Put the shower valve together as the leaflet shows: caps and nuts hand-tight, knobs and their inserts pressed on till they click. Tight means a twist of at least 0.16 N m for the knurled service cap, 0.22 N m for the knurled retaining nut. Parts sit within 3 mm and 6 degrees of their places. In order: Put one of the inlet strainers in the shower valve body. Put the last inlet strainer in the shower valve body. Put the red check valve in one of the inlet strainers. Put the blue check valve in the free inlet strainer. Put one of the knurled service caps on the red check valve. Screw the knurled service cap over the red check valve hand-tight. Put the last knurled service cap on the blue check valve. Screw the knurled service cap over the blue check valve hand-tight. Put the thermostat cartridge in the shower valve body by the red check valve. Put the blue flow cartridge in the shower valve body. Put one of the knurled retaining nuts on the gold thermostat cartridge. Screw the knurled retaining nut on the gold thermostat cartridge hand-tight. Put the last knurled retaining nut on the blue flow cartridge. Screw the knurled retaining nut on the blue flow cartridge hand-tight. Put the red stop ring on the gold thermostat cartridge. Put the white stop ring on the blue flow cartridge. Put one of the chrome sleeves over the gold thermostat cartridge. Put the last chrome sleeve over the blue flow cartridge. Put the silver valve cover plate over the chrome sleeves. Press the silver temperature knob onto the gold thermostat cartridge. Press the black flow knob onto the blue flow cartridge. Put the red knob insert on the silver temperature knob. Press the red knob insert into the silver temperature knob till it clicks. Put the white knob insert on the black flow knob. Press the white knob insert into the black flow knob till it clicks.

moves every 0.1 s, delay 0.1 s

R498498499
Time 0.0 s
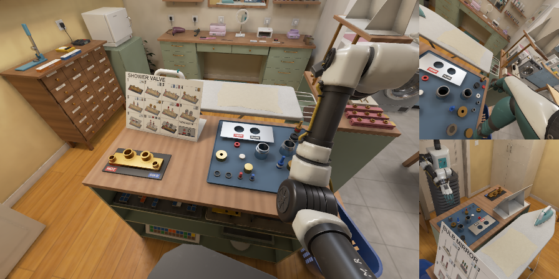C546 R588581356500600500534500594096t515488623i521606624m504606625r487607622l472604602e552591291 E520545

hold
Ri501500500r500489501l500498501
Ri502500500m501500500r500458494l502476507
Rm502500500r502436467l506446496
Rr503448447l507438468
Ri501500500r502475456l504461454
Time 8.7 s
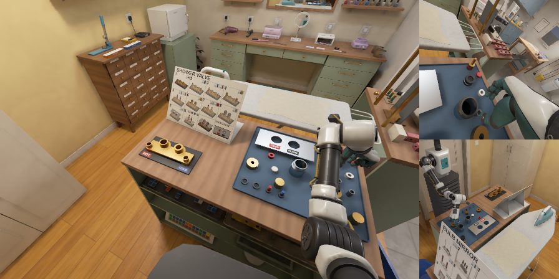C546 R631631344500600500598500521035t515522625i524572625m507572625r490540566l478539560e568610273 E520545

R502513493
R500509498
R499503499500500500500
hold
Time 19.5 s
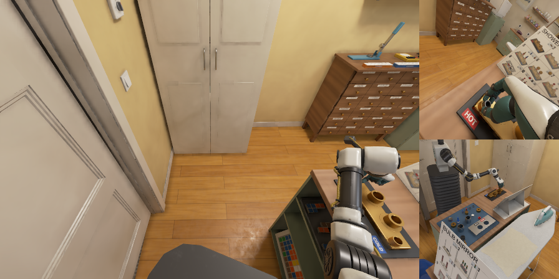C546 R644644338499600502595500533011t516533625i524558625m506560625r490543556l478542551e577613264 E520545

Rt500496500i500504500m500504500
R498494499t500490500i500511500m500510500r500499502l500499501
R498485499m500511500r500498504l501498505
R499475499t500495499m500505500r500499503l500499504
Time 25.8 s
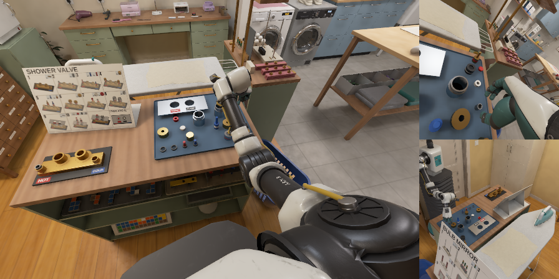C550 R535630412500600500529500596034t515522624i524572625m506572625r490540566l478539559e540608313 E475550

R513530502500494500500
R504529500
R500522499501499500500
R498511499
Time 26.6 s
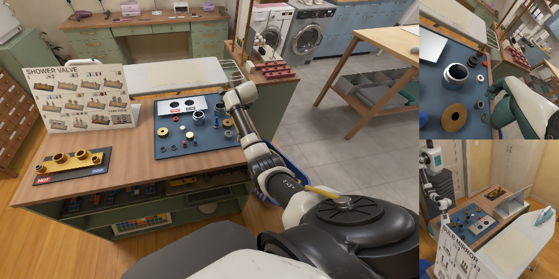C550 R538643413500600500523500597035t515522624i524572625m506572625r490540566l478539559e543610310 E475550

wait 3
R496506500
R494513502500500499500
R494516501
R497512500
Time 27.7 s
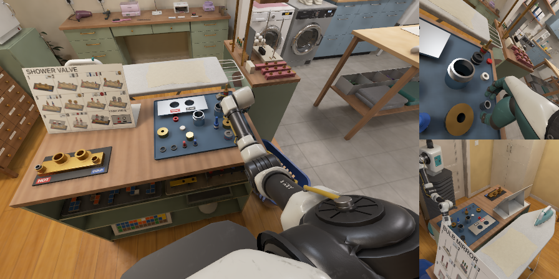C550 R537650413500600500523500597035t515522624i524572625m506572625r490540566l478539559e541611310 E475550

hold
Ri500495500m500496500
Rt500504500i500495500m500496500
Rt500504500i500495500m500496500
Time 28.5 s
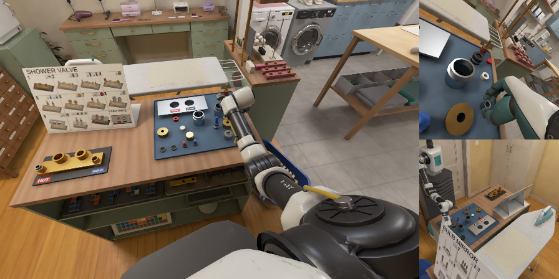C550 R537650413500600500523500597014t515531624i524559626m506562625r490540566l478539559e541611310 E475550

Rt500499500i500499500m500495500
Rt500503499i499498499m500499499
Rt501511497i499495498m500497498r500500498l501501498
Rt502515496i499494498m500497498r500500497
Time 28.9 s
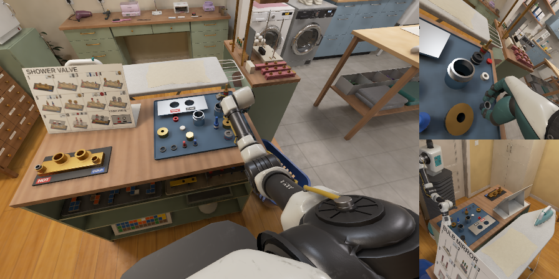C550 R537650413500600500523500597012t515532624i524557625m506561625r490541565l479539559e541611310 E475550

Rt501513496l501500497
Rt501511497i498494498m499495498r500500497l501500497
Rm499494498r500500497
R499493499l500500498
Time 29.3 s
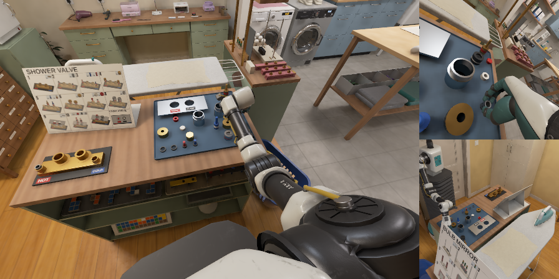C550 R537650413500600500523500597010t515534624i524558626m506561625r490540562l479539555e541611310 E475550

R500485499i499493498r500500497l500500498
R500473499
R500462499r500501497l500501498
R499456499
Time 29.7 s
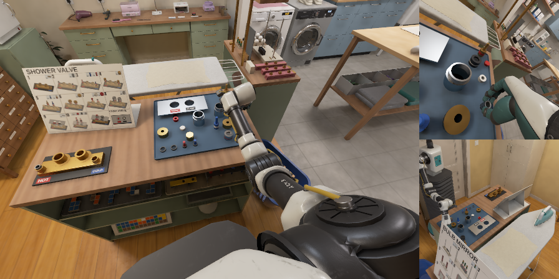C550 R537641413500600500523500597010t515533624i524557626m506561625r490540559l479540553e541609311 E475550

R499456499
R499463499r500501498l500501499
R500472499
R500483498
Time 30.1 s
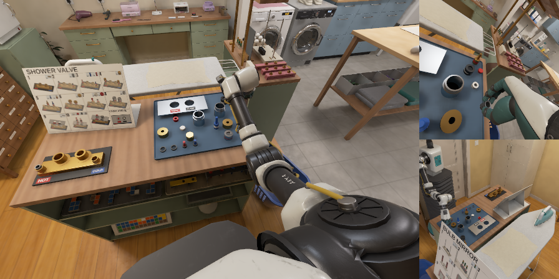C550 R537627414500600500523500597010t515533624i524557626m506560625r490542557l478541552e541606315 E475550

R500491498r499501499l500501499
hold
R499498499
R499498499
hold
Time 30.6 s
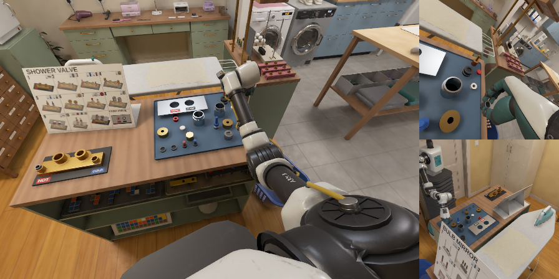C550 R537625414500600500523500597010t515533624i524557626m506560625r489543556l478542551e541605315 E475550

B500501505
B499502514
B499503525
B498504535
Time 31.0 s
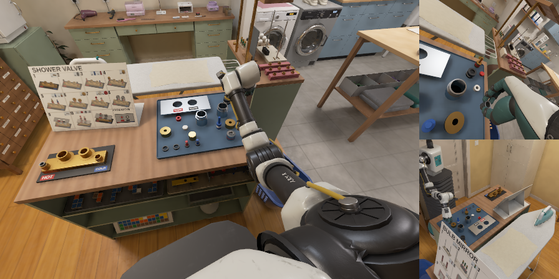C550 R537625413500600500523500597010t515533624i524557626m506560625r489543556l478542551e541605315 E475550

B498505545
B497506554
B497508561
B497509567
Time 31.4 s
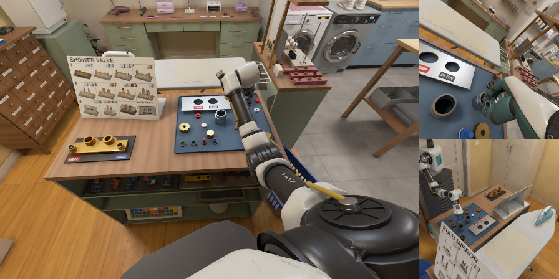C550 R537626413500600500523500597010t515533624i524557626m506560625r489543556l478542551e541605315 E475550

B496509572
B496509578
B496509579
B496509581
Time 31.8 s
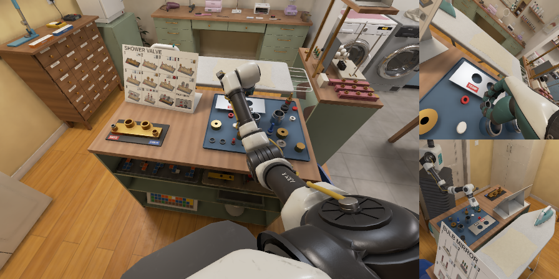C550 R537625413500600500523500597010t515533624i524557626m506560625r489543556l478542551e541605315 E475550

B496509579
B496510578
B496510575
B496508571
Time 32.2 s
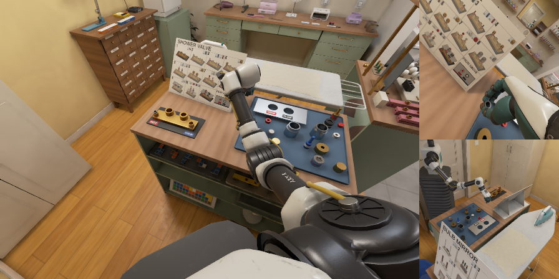C550 R537626413501600500523500597010t515533624i524557626m506560625r489543556l478542551e541605315 E475550

B496507565
B497507559
B498506550
B498505541
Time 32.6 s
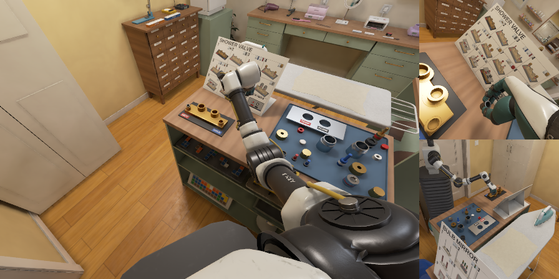C550 R537625414501600500523500597010t515533624i524556626m506560625r489543556l478542551e542605315 E475550

B498504532
B499503521
B500501511
hold
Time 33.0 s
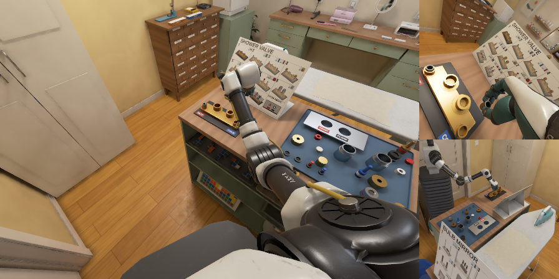C550 R537625414501600500523500597010t515533624i524556626m506560625r489543556l478542551e542605315 E475550

hold
hold
hold
hold
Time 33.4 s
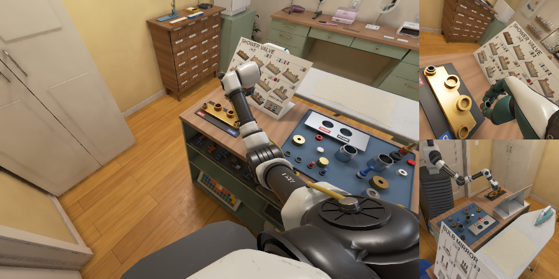C550 R537625414500600500523500597010t515533624i524556626m506560625r489543556l478542551e541605315 E475550

hold
hold
R499498497
R498498490500498500500
R496498482500495500500
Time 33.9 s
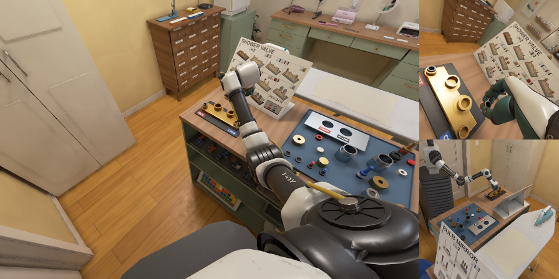C550 R537625413500600500523500597010t515533624i524556626m506560625r489543556l478542551e542606314 E475550

R494500473500492500500
R493504468500491500500
R494512472500493501500t500511496m500494497
R496518481500495501500t501513496i498493497m500493497
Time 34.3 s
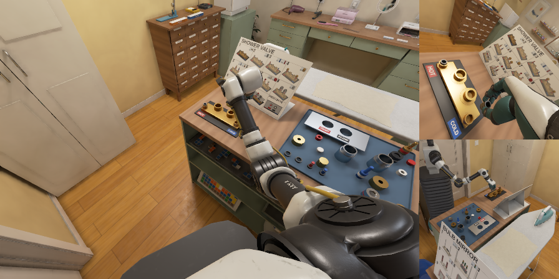C550 R534628402500600500512500599010t514533624i524556626m506560625r489543556l478542551e547613307 E475550

R497519491t501514496
R498515497
R499510499
R500505499
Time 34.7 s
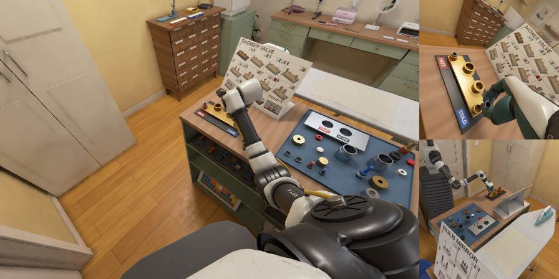C550 R534635400500600500510500599010t514534624i524556625m506560625r489543556l478542551e548616303 E475550

R500501498
R499499498
R499499499
hold
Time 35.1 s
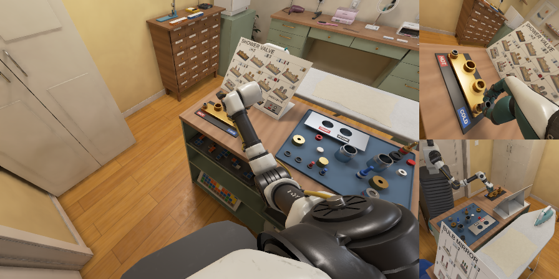C550 R534636400500600500510500599010t514534624i524556625m506560625r489543556l478542551e548616303 E475550

hold
hold
R498502497501500499500
R497507497
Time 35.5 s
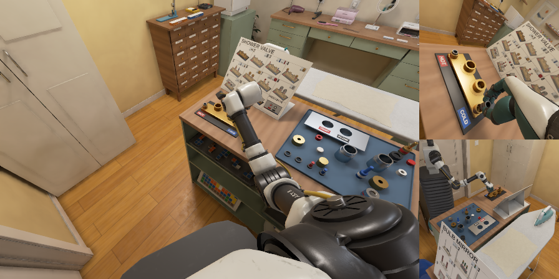C550 R534636400500600500510500599010t514534624i524556625m506560625r489543556l478542551e548616302 E475550

R497510497
R499510498
R500510498
R500510499
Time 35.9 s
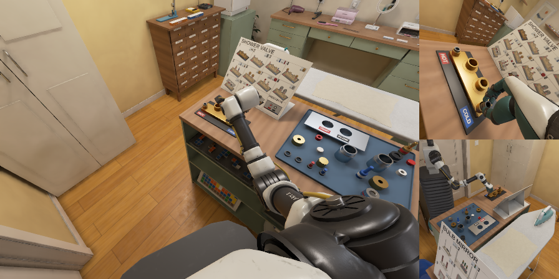C550 R533641400500600501510499599010t514534624i524556625m506560625r489543556l478542551e547618301 E475550

R500506499
hold
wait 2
Rt501507498i499497499m500496498
Rt500499500i500499500m500499500
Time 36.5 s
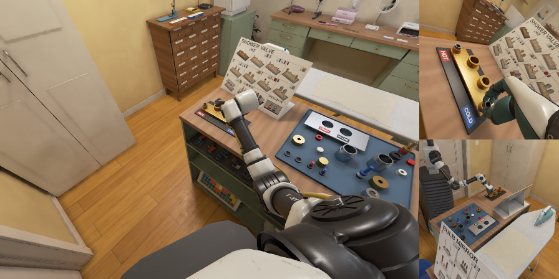C550 R533643400500600501510499599010t514533624i524556625m506560625r489543556l478542551e547618300 E475550

Rt500498500i500502500m500502500
R499496499t500496500i500504500m500504500
R499489499t501491500i501514500m500511500r500499502l500499501
R499480499i500513500m500510500r501497503l501498505
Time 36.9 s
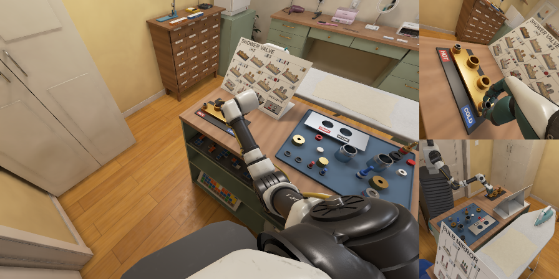C550 R533642400500600501510499599016t514530624i524559625m506563625r489543556l478542551e547618300 E475550

R500471499t501495500i500509500m500505500r500498506l500499503
R500467499i499502500r500499504l501498506
R499471499r500500503
R499478499499500500500r500500502
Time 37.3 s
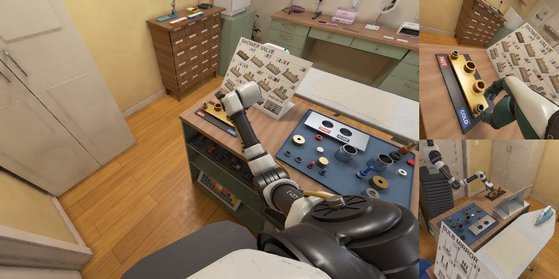C550 R533632400500600501510499599032t515523624i524570625m506570625r490540561l478540556e547616304 E475550

R499488498r500500502l500500502
Rr500500502
Rr500500502
Rr500500502l501500501
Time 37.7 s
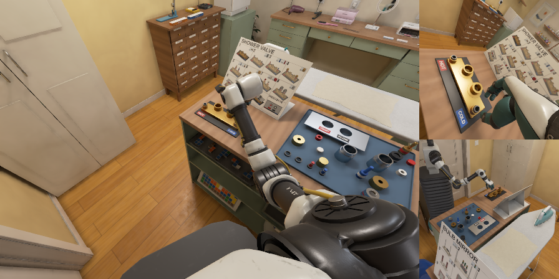C550 R533628400500600500510500599031t515523624i523570625m506570625r490540564l478539559e547615305 E475550

Rr500500502
B500500497
B500499487
B500499473
B500499459
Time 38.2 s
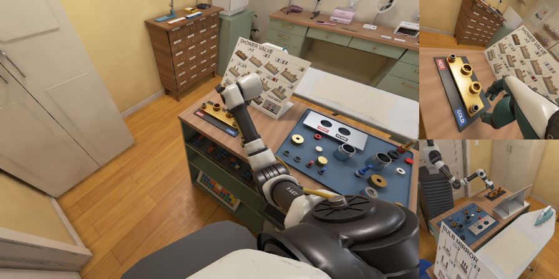C550 R533628400501600500510500599031t515523624i523570625m506570625r490540566l479539560e549615304 E475550

B500498448
B500497438
B500497430
R500498499 B499497426
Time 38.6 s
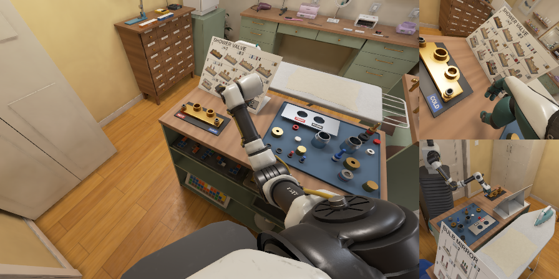C550 R533628399500600500510500599031t515523624i523570625m506570625r490540566l479539560e550615304 E475550

B499497426
B500497429
B500498434
B500498442
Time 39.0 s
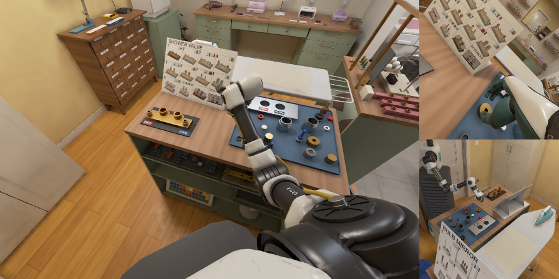C550 R533628400500600500510500599031t515523624i523570625m506570625r490540566l479539560e549615304 E475550

B500498454
B500498465
B500499480
hold
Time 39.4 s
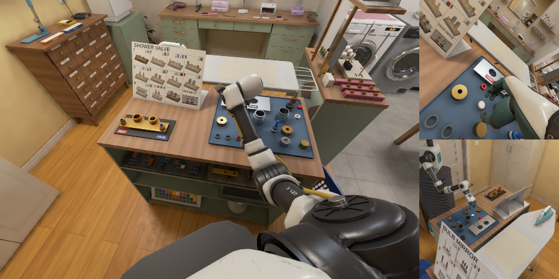C550 R533628400500600500510500599031t515523624i523570625m506570625r490540566l479539560e547615305 E475550

hold
hold
hold
hold
